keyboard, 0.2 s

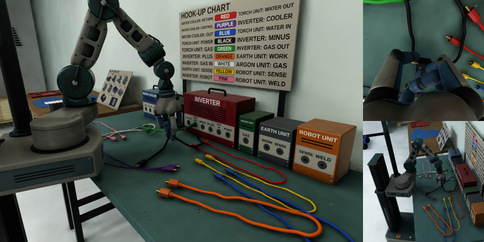R -53 323 915, 6 100 4, 37 1 -93, 32, tips 0 -25 160, -13 0 126, 0 26 161, 24 0 96. Base. Camera 391, -1 28 96, 100 2 0

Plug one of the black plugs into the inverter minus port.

> d1 f2 s1 q14 x15
